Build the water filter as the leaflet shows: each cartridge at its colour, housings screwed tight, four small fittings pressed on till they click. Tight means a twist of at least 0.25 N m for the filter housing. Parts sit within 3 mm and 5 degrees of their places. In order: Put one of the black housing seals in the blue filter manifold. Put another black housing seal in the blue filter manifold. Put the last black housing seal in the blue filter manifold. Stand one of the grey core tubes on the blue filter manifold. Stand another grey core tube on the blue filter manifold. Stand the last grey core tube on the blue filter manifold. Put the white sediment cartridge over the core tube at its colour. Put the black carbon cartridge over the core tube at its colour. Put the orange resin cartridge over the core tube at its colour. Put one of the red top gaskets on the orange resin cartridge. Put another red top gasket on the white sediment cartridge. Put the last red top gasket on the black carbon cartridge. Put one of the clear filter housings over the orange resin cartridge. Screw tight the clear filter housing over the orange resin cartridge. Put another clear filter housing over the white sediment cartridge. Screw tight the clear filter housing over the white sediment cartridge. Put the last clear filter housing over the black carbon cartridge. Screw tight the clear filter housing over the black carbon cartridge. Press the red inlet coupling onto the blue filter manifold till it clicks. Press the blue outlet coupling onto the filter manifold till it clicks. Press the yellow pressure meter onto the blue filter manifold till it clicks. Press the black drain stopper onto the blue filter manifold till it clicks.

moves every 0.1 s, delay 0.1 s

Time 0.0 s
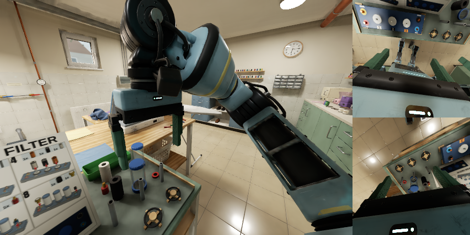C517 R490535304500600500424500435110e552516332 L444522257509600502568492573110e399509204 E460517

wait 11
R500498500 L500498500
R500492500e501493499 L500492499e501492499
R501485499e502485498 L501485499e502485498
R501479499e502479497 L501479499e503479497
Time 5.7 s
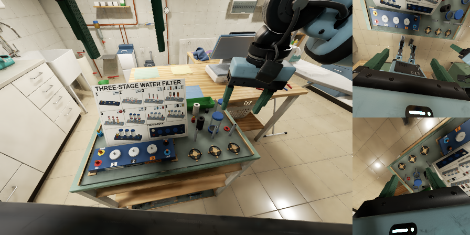C545 R546558316501600500402501521074e613515282 L480516309508600495599492508110e413502293 E503545

R503553508501510501500
R503557507500510500500
R503558506500510500500
R504556506500509500500
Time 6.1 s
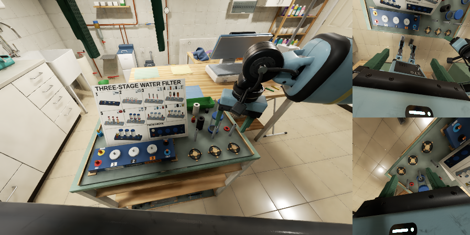C545 R547581320500600500407500535074e616527285 L480516309508600495599492508110e413502293 E503545

R504554507500509500500
R502555507501509500500
R500555506501509500500
R500553506500510500500
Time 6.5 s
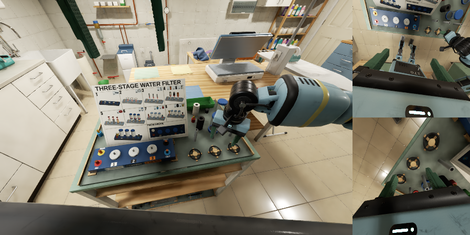C545 R549605322500600500412500548074e616539286 L480516309508600495599492508110e413502293 E503545

R500543505500508500500e495519503
R500531504501505500500e496512502
R500517503
R500509500
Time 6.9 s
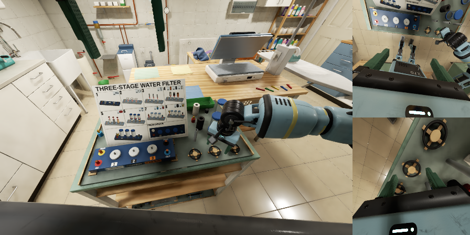C545 R549622325500600501418500557074e614548288 L480517310508600495599492508110e413502293 E503545

hold
hold
R500506500
R500513501
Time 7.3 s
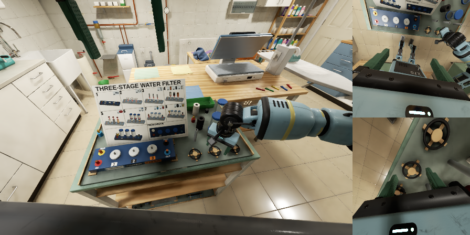C545 R548624325500600501418500557074e614549289 L480517310508600495599492508110e413503294 E503545

R500514501499500501500
R500511500
R500506500500500500500
R500503500
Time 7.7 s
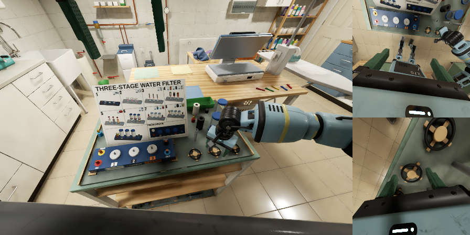C545 R549629325500600500418500557074e613552289 L480517310508600495599492508110e413503293 E503545

hold
hold
R500500500500500500473
hold
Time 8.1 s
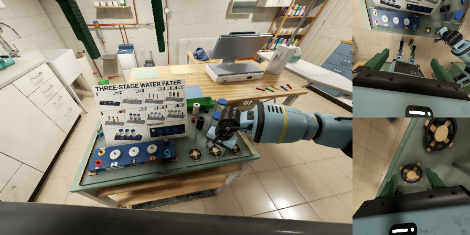C545 R549629325500600500418500557073e613552289 L480517310508600495599492508110e413503294 E503545

hold
hold
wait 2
R498490500
R493480500
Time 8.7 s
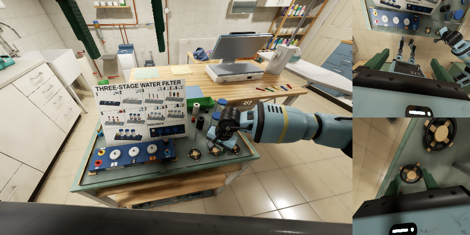C545 R549629325500600500418500557056e613552289 L480517310508600495599492508110e413503294 E503545

R478477500
R462481500
R451485500
R446487500e458494522
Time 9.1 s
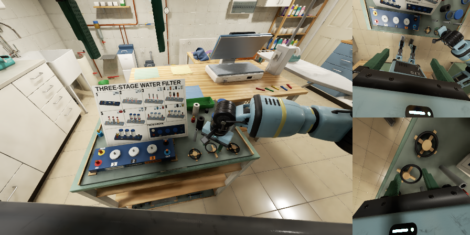C545 R540621325500600500418500557056e608549293 L480517310508600495599492508110e413503294 E503545

R445490498e455494520
R446491498
R446492498
R447492499
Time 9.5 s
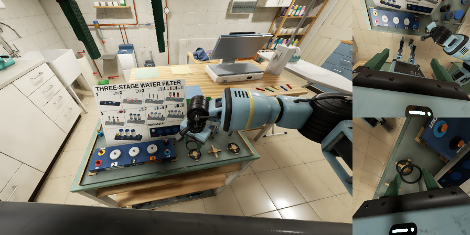C545 R516617324500600500418500557056e589548301 L480517310508600495599492508110e413503294 E503545

R447492499
R446491500
R446491500
R449493500
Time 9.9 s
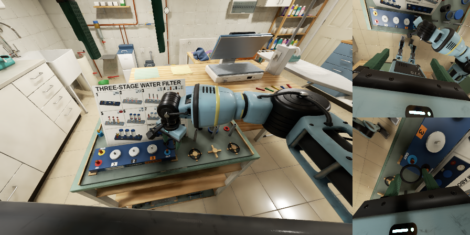C545 R493613324500600500418500557056e567547305 L480517310508600495599493508110e413503294 E503545

R457502500
R466512500
R482519500
R495519500
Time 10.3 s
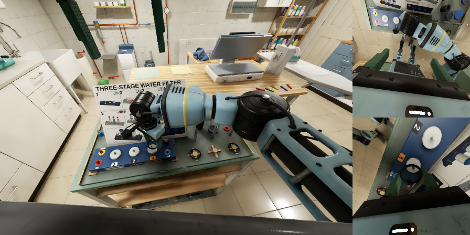C545 R473615323500600500418500557056e547550302 L480517310508600495599492508110e413503294 E503545

R501513500
R501505500
R500501500
R500501500
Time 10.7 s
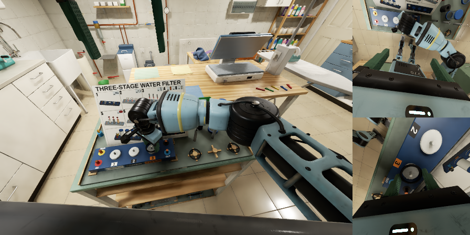C545 R473619323500600500418500557056e546552302 L480517310508600495599492508110e413503294 E503545

hold
hold
hold
R500501499
R500503499
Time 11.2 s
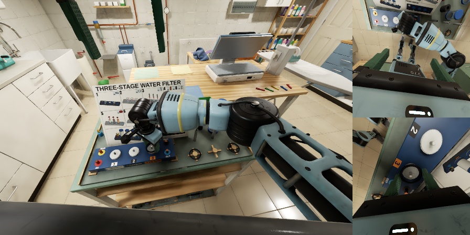C545 R473619323500600500418500557056e546552302 L480517310508600495599492508110e413503294 E503545

R500505498
R500506498
R500506499
R500505500
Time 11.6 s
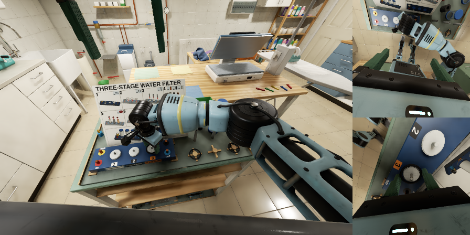C545 R473621322500600500418500557056e547553302 L480517310508600495599492508110e413503294 E503545

R501506500
R501507500
R501507500
hold
